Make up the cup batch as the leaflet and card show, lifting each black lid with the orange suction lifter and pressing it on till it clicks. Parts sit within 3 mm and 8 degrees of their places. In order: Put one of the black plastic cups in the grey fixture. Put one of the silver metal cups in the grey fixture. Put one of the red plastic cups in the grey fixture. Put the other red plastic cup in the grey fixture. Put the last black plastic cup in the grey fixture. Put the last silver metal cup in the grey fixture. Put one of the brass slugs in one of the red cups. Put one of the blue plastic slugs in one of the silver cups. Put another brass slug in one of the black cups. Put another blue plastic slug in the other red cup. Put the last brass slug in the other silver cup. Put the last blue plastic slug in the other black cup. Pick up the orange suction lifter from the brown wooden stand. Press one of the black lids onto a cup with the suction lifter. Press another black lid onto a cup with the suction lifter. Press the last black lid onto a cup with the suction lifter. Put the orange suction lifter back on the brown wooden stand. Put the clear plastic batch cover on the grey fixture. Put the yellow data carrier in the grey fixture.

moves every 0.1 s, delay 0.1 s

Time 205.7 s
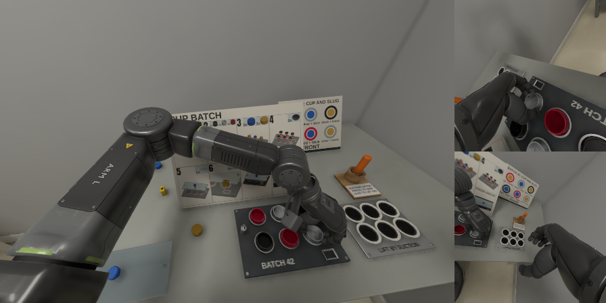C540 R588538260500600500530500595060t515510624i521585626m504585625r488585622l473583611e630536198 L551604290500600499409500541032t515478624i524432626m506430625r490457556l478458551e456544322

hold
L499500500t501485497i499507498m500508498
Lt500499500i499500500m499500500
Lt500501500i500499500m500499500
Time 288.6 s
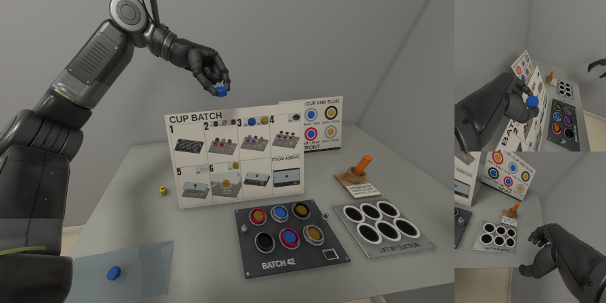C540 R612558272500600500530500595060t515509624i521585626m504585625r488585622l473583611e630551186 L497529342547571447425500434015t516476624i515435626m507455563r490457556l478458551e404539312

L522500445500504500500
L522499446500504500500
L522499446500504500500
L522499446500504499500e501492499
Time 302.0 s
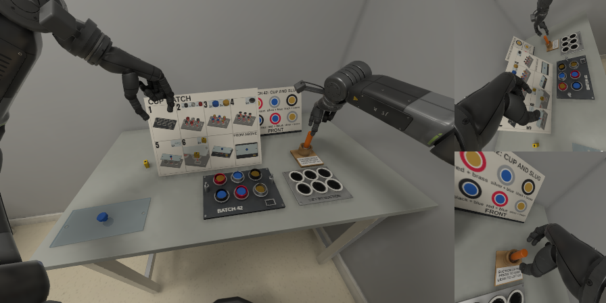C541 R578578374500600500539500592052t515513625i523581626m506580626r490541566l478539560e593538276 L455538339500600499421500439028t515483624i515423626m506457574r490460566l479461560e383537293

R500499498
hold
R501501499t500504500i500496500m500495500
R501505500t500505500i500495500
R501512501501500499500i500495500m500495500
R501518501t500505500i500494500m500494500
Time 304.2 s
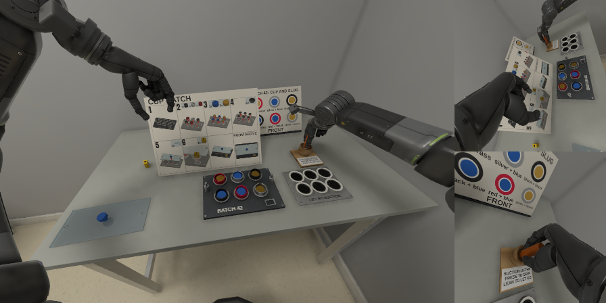C541 R579595375500600501539499592014t515531624i524559625m506560625r490541562l479540556e595546276 L455538338500600500421500439028t515483624i515423626m506457574r490460566l479461560e383537293

Rt501518494i498491497l500500498
Rm500490496r500500497l500500498
R501497498m500490496l500501498
R500491498r500501497l500501498
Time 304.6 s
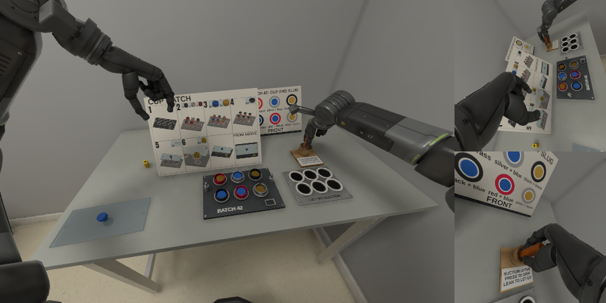C541 R579595375500600501539499592014t515531624i523559626m506560626r490540559l479540554e595546276 L455538338500600500421500439028t515483624i515423626m506457574r490460566l479461560e383537293

R500482498
R500472498500499500500
R497468491500497500500t501519493i499490496r500501499l500501499
R488471477500493500500t501520493m500490495
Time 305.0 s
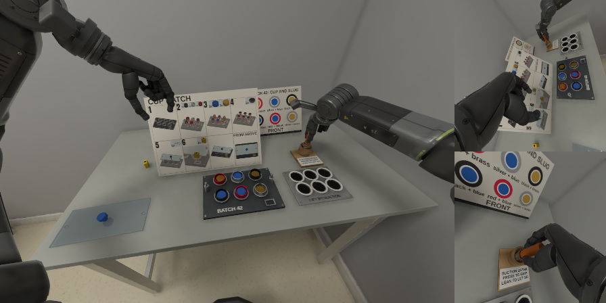C541 R578587374500600501539499592014t515531624i523559626m506560626r490541557l478541552e595542275 L455538338500600499421500439028t515483624i515423626m506457574r490460566l479461560e383537293

R481479463500489500500m500489495r499501499
R477487455500487500500t502522493i498490497r499501499
R475494453499487500500t502523492i497489496m499488494
R475500453499488500500
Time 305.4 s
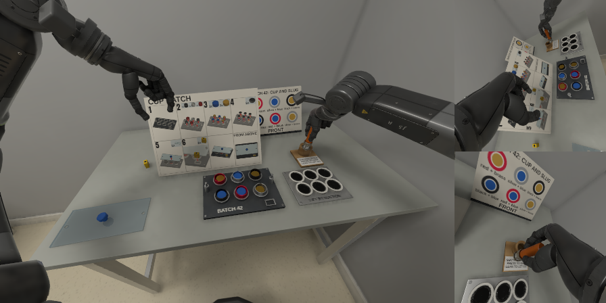C541 R570580360501600501524498597013t515531624i524559625m507560625r490542556l478542551e606538267 L455538338500600500421500439028t515483624i515423626m506457574r490460566l479461560e383537293

R477504457499488501500e519499481
R481506463499490501500e515499484
R485509471499492501500
R491511482499494500500
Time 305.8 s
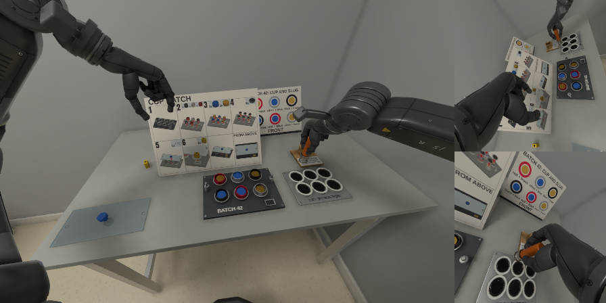C541 R561582345501600501510499600013t515531624i524559625m506559625r490543556l478542551e612538260 L455538339500600500421500439028t515483624i515423626m506457574r490460566l479461560e383537293

R496510491
R499506496
R500503498
hold
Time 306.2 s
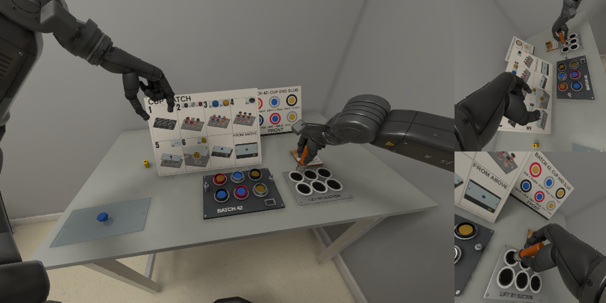C541 R559586341501600500506500600013t515531624i524559625m506559625r490543556l478542551e613540259 L455538339500600499421500439028t515483624i515423626m506457574r490460566l479461560e383537293

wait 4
R500499499
hold
hold
hold
R499505499502499500500
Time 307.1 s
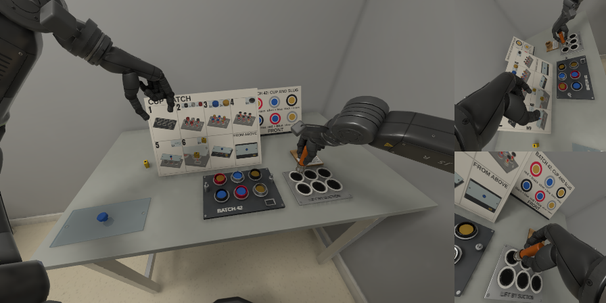C541 R559586342501600500506500600013t515531624i524559625m506559625r490543556l478542551e613540259 L455538339500600500421500439028t515483624i515423626m506457574r490460566l479461560e383537293

R497511499504499500500
R498516498
R500516498
R501515499
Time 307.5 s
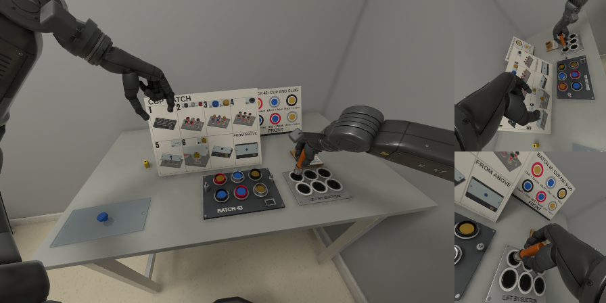C541 R558591342501600503505497600013t515531624i524559625m506559625r490543556l478542551e614543259 L455538339500600500421500439028t515483624i515423626m506457574r490460566l479461560e383537293

R500512499
R500507499
R500502498
R501494498
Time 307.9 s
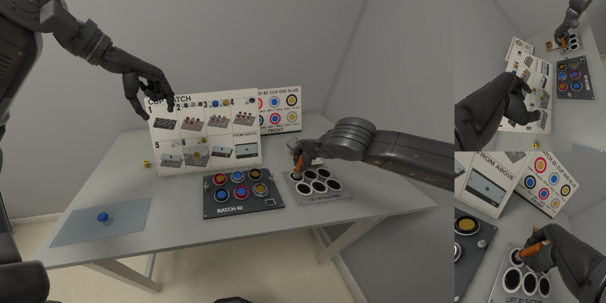C541 R558595342501600504505496600013t515531624i524559625m506559625r490543556l478542551e614545260 L455538339500600500421500439028t515483624i515423626m506457574r490460566l479461560e383537293

R500487499
R498475499500498499500
R493466499499495499500
R481462498499493499500
